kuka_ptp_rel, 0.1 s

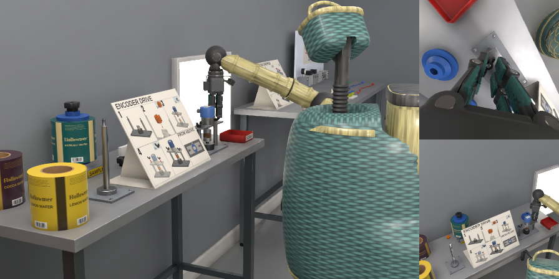R joints 154 84 52 100 101 113 172, 560 -648 145, 1 0 -100, -42 91 0, 17. Torso joints 442. Camera 16 1579 519, 24 -95 -21, -97 -25 0

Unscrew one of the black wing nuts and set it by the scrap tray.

GRIP(1.5)
